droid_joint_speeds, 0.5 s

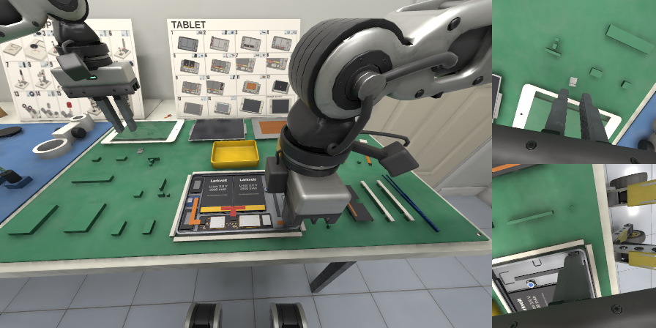R joints 124 30 -99 130 -62 78 2, 268 -70 21, 0 0 -100, -100 -4 0, 0. L joints 114 51 -94 89 105 -104 -129, 464 276 77, 0 0 -100, -20 98 0, 17. Torso joints 163. Base. Head 0 41. Camera 124 0 260, 75 0 -66, 0 -100 0

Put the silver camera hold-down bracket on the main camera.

[-0.02, -0.02, -0.08, 0.03, -0.07, -0.08, 0.01, 1.00, -0.17, 0.06, -0.05, 0.12, -0.11, 0.19, 0.03, 0.85, -0.001, 0.000, 0.000, 0.000, 0.00, 0.00]
